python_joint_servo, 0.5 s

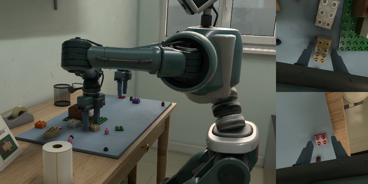R joints 85 61 -95 84 -92 80 -153, 499 -393 40, 1 0 -100, -7 -100 0, 48. L joints 95 33 -110 107 -92 72 -120, 419 112 30, 0 0 -100, -24 -97 0, 48. Torso joints 302. Base. Camera -134 1160 449, 32 -92 -23, -94 -34 4
right.servo_j([1.481, 1.064, -1.662, 1.461, -1.600, 1.388, -2.667])
right.gripper.move(0.048)
left.servo_j([1.650, 0.571, -1.926, 1.871, -1.602, 1.251, -2.093])
left.gripper.move(0.048)
torso.move(0.302)
base.move(0.000, 0.000, 0.000)

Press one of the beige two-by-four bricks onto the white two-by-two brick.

right.servo_j([1.481, 1.064, -1.662, 1.462, -1.600, 1.389, -2.667])
left.gripper.move(0.000)
